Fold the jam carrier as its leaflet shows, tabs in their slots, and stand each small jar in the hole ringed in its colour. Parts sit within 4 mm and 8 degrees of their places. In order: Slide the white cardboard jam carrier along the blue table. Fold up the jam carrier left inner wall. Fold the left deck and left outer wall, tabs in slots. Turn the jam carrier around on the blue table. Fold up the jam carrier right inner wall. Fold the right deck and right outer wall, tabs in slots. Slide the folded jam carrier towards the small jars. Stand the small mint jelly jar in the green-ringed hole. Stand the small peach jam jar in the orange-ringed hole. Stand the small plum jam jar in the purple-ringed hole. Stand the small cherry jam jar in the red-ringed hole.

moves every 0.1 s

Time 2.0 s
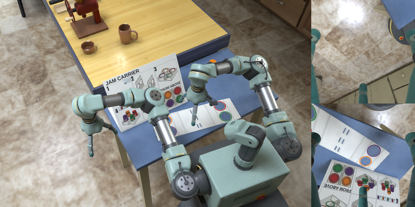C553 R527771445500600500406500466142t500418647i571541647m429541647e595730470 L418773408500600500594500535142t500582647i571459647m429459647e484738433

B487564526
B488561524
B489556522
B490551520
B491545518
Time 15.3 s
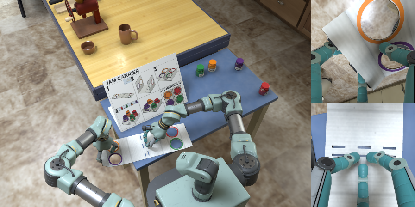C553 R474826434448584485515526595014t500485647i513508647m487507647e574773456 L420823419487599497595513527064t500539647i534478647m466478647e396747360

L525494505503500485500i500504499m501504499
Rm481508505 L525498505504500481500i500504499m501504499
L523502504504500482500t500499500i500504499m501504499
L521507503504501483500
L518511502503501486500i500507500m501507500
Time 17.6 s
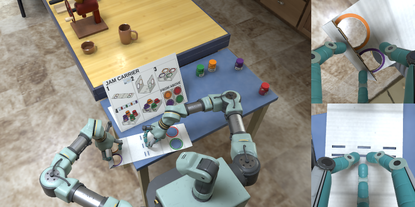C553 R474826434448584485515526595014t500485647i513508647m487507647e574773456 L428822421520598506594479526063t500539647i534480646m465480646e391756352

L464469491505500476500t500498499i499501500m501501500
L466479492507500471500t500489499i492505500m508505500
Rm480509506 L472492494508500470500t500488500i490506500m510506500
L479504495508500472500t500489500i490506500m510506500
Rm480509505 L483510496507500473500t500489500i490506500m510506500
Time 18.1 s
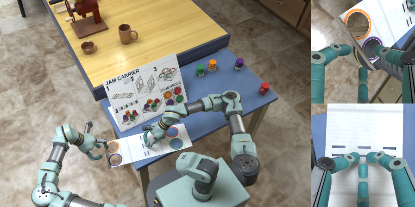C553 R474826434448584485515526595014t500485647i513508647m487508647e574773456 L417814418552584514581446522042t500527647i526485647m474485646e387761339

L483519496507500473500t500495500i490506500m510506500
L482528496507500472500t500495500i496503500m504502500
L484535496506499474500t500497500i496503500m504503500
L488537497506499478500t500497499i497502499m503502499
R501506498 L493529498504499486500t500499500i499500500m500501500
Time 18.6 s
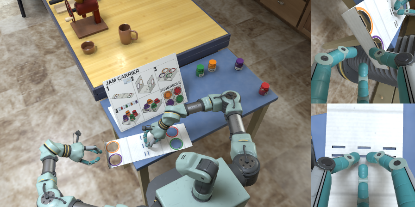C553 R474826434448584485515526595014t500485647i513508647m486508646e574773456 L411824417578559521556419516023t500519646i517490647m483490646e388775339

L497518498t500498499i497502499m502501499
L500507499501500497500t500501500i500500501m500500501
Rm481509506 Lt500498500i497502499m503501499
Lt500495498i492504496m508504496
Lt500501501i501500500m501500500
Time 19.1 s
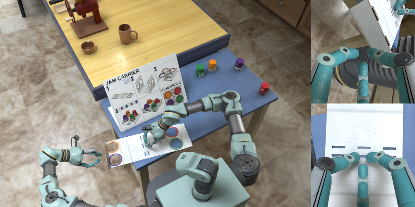C553 R474826434448584485515526595014t500485647i513508647m486508646e574773456 L410829417582553523551415514017t500517646i513492645m486492645e389779340

L502502500t500501501i502499501m498499501
L504511501500500499500
L508521502i502499501
L512528503501500498500
L516528503501500498500
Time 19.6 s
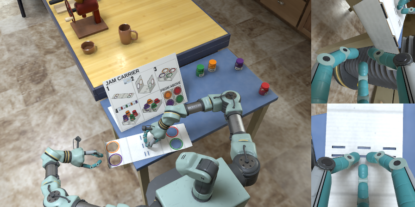C553 R474826434448584485515526595014t500485647i513508647m486508646e574773456 L412834417583552523550414514020t500518647i515491646m484491646e390782342

L519519504
Rm482509507 L519508504500500502500
L513496503498500507500
L506487501497500513500
L501481500495500519500
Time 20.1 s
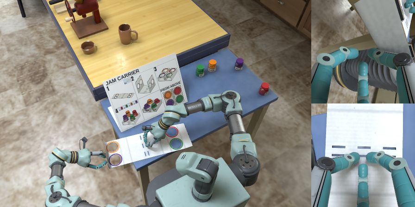C553 R474826434448584485515526595014t500485647i513508647m487508647e574773456 L417838419580555522553417515020t500518646i515491646m484491646e391784342

L500478499494500522500
L501476499494500524500t500501500e492463498
L502475499494500524500
Rm482509505 L503474500495500524500t500503501
L505473500495500522500
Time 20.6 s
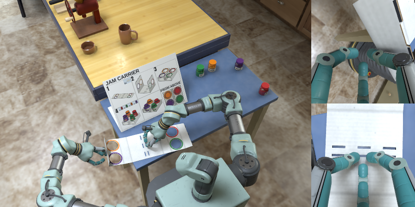C553 R474826434448584485515526595014t500485647i513508647m487508647e574773456 L416830418560579516576438521019t500516646i515491646m484491646e387770340

L509473501496500519500
L513473503497500514500t500504501
L519475504
L523477505t500505502
L527480506500500498500
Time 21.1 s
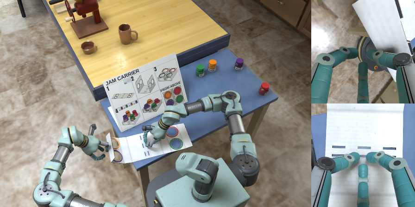C553 R474826434448584485515526595014t500485647i513508647m487508647e574773456 L420820420544589513585454524019t500516645i515491646m484491646e388761342

L530484507501500493500t500506503
L532490507502501488500t500506502
L532497507503500484500
L530506506504500483500
L527515505505500482500t500501500
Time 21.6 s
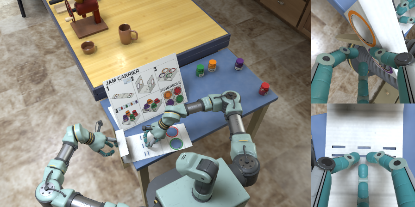C553 R474826434448584485515526595014t500485647i513508647m487508647e574773456 L432817423557581516578441522022t500521647i515491646m484491646e388764344

L520523504505500481500
L513528502505500479500t500500501
L505528500505500478500
L500525499506500477500t500499500
L496522499506500476500t500498499
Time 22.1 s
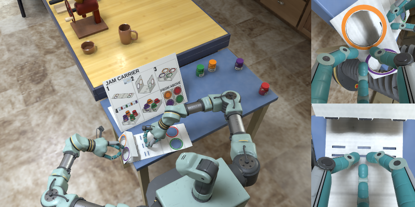C553 R474826434448584485515526595014t500485647i513508647m487508647e574773456 L437826424577561521558420516022t500521648i515491646m484491646e389779342

L496519499507500475500
L499516500507500474500t500498499
Rm482508505 L505513501507500474500i501498501m500499501
L510508502506500476500t500498500
L510502502505500480500
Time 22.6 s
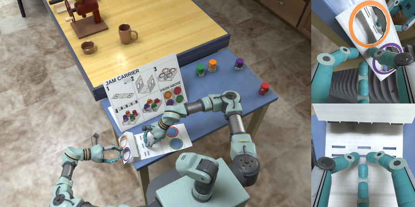C553 R474826434448584485515526595014t500485647i513508647m487508646e574773456 L437831424592529525528404508021t500519647i515491646m484491647e394793343

L509496502503500490500t500498499
L508490501500500499500
L507484501498500506500e495484500
L508481501497500510500t500501501
Rm482508506 L510480502497500511500
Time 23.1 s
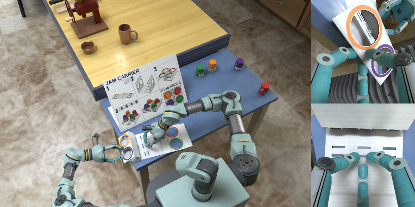C553 R474826434448584485515526595014t500485647i513508647m486508646e574773456 L439828425593524526523403507020t500517646i516490647m484490647e394793342

L512482502497500512500
L513484502497500514500t500501501
L514486503497500516500t500501501i501502500m499502500
L513489502496501516500
L511491502497501514500i501503500
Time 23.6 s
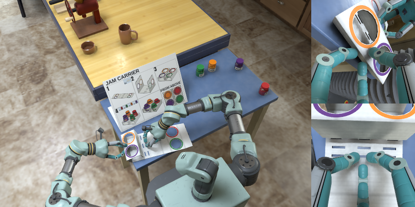C553 R474826434448584485515526595014t500485647i513508647m486508646e574773456 L443823426587542525541409511023t500520648i515489647m485489647e391785342

Lm499503500
Rm483508507 L505496501499500505500t500498499i501504500m499504500
Lt500497498m499504499
hold
Lm499504499
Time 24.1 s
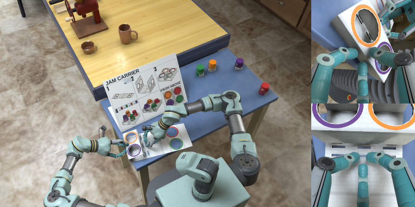C553 R474826434448584485515526595014t500485647i513508647m487507647e574773456 L444822426584549523548413513022t500520647i515490647m484490647e391782343

Lt500497498
Li502504500m499504500
L503498500499500502500t500496499
Rm482509505 L505497500499500505500t500496499m499504500
L506496500498500508500
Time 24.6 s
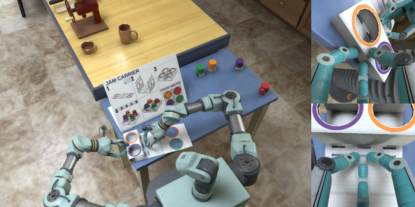C553 R474826434448584485515526595014t500485647i513508647m487507647e574773456 L445822426582552523550414514022t500519647i516491647m484491647e390781343

L507496500498500510500i502504500
L508495500497500512500i502504499
L509495501496500515500m499504500
L510494501496501516500i501504499
L510495501496501515500t500496499
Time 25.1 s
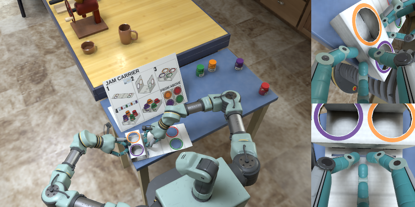C553 R474826434448584485515526595014t500485647i513508647m487508647e574773456 L447821427572566520564425518021t500519647i517492646m484491647e390775346

L507496501
L505497500499500504500t500496499i500503500
L505498500499500503500
L507498501499500506500
L508498501498500507500i499504500
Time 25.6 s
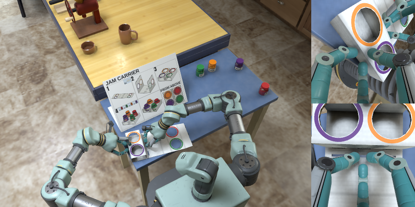C553 R474826434449584485515526595014t500485647i513508647m486508647e574773456 L447821427566573519570431520021t500517646i517490647m484490647e390771348

L508498501498501507500t500498499m499505499
Rm483509505
Li499505499
Lt500500499m500506499
Lt500501500
Lm500507499
Li499506499
L506497499t500501501
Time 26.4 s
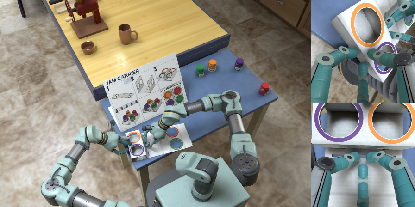C553 R474826434449584485515526595015t500485647i513508647m486508646e574773456 L447821427563576517573435521021t500517646i516490647m484490647e391768350

Rm484508506 L504490499500500500500
R501504498 L497484495500499500500t500508501i505502499m494503499
R500495498 L482481488500497501500t500519501i514497499m485498499
R498484498 L465482480500495502500t500521500i521492498m478493498e488486471
R494471497500500497500 L450486474499494503500t500514500i516490500m484490500e486486462
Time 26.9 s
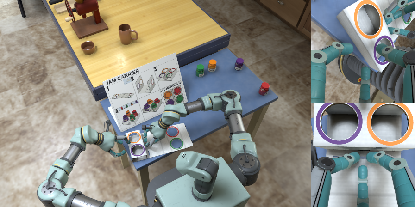C553 R474824434449584484515527595020t500485647i513508647m478512650e573772456 L441816423561577519573436523053t500536647i531487646m469488646e389766345

R487464495501501494500t500494500i505503500m484509502 L444487470499493503500i507492500m493491500e487487460
R477464493503501490500t500486500i513507500m490506497 L442487469499493503500m500495501e488488458
R470470492504501487500t500478500i519511500m494505495 L441487468499493503500
R465476490504501485500t500476500i523513500m491506496 L441488468498492503500
R463479490504502484500t500473500i525514500m486509498 L442489469498492503500
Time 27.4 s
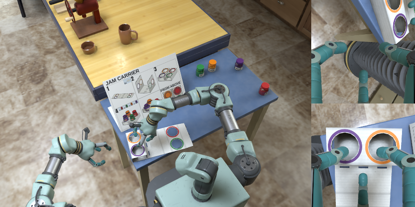C553 R464812431462592488519521596064t500460647i533519647m463521648e558759456 L418812411556579524573439531062t500539647i534481646m466481646e385761328

R463481490505502483500t500473500i525514500m480511499 L443490470498492503500
R466485491506501480500t500473500i525514499m477513499 L446490471499493503500
R477496494507501476500i518511499m482510499 L454492475499494503500
R488509496507500474500t500488499 L466493481499496502500
R496523497506500478500 L481496489
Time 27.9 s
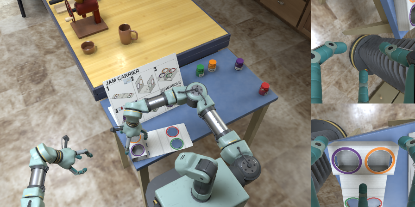C553 R454811428491600497525505597126t500429647i561536647m438535647e531746446 L399809401551581527572442538062t500539647i534481646m466481646e384759315

R500530499504500485500i502501500 L492497495
R501532499
R502528500t500513500i495497500m505497500
R501518500501500499500t500515500i490494500m511494500
R502509500t500512500i490494500
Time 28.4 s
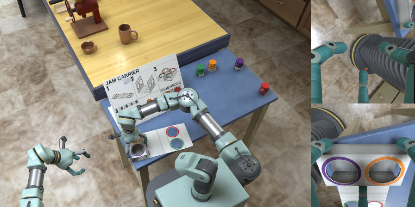C553 R454822428501600500525500597111t500439646i556533647m444532647e523749441 L398809400551582527572442539062t500539647i534481646m466481646e384759315

R501503500t500505500i490494500m510494500
R501501500t500502500i490494500m510494500
Rt500493500i499499500m502499500
Rt500496501i496499501m506497501
Rt500501501i492498500m511495500
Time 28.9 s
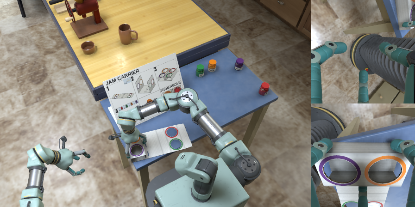C553 R454822429501600500525500597105t500436647i551528647m448529646e522750441 L398809400551582527572442539062t500539647i534481646m466481646e384759315

Rt500506501i488495500m513493500
hold
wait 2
R502499499
R503498499
L502498499
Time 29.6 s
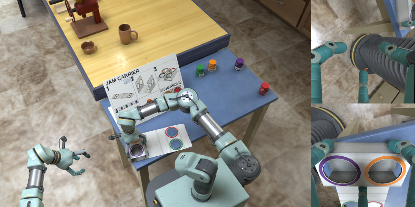C553 R454822429501600500525500597100t500439647i548525647m449529646e522750441 L398809400551582527572442539062t500539647i534481646m466481646e384759315

R503498499
hold
hold
hold
R502493501500505500500
R502489504500512500500
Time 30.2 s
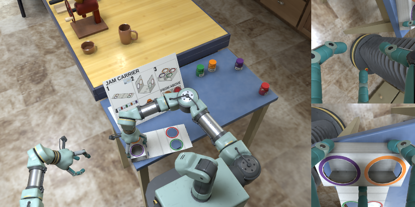C553 R455822429501600500527500596100t500439647i548525647m449529646e523749441 L398809400551582527572442539062t500539647i534481646m466481646e384759315

R503488508500525500500
R504492512500537500500
R507497516500546500500
R509499519500550500500
R511499521500551500500
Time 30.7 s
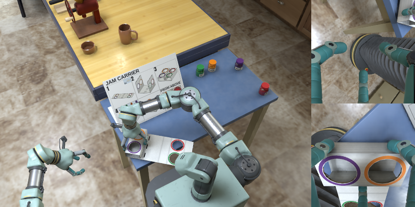C553 R456820434501600500572500570099t500439647i548524647m449529646e525749443 L398809400551582527572442539062t500539647i534481646m466481646e384759315

R512498522501551500500
R515497521501551500500e513509508
R517497519501551500500
R520498517500551500500
R522499515500551500500
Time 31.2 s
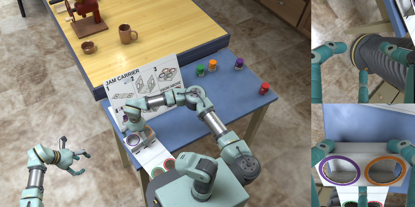C553 R462819443501600500600499507099t500439647i548524647m449529646e531752447 L398809400551582527572442539062t500539647i534481646m466481646e384759315

R523499512500551500500
R524498508500551500500
R525498503500551500500i492499500
R525498500500552500500
R524497497500552500500
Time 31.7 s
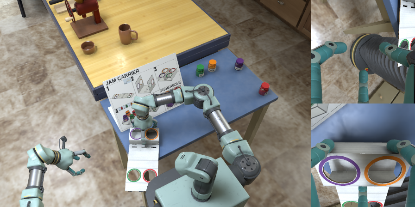C553 R471819445500600499581500441099t500439647i548524647m449529646e540754451 L398809400551582527572442539062t500539647i534481646m466481646e384759314

R523498495500552500500
R520498493500551499500e515514505
R518499492500551499500
R514499491500550499500
R511500493500547500500
